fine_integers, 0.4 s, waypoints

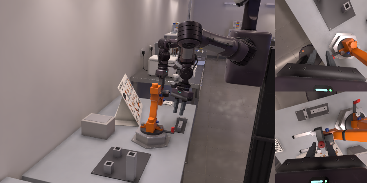R 532 -127 1064, -1 5 -100, 6 100 5, 35. L 338 224 1043, 9 15 -98, 87 -50 0, 32. Base. Camera 98 1473 1525, 34 -90 -29, -93 -36 4
53231,-12718,106399,-980,-31318,-826,3478,33771,22413,104297,-26330,-15264,-2336,3187,0,0,0

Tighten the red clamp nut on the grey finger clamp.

53191,-12649,106351,6626,-30667,-723,3478,33775,22407,104298,-26330,-15264,-2330,3187,5,1,-1
